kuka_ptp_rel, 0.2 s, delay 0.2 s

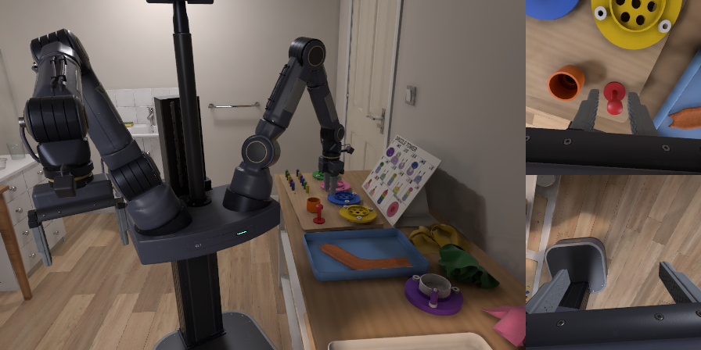R joints 3 9 -8 95 -19 73 -5, 410 -344 1099, 0 0 -100, 0 -100 0, 110. L joints 43 9 -50 126 16 29 -22, 68 497 902, 0 0 -100, 99 -15 0, 35. Torso joints 548. Base. Camera 1014 -330 1410, -82 46 -34, 50 87 -3

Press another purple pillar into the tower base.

L: PTP_REL {A1 11.58, A2 3.58, A3 2.39, A4 -3.92, A5 6.63, A6 3.22, A7 -14.78}
L: GRIP(31.6)
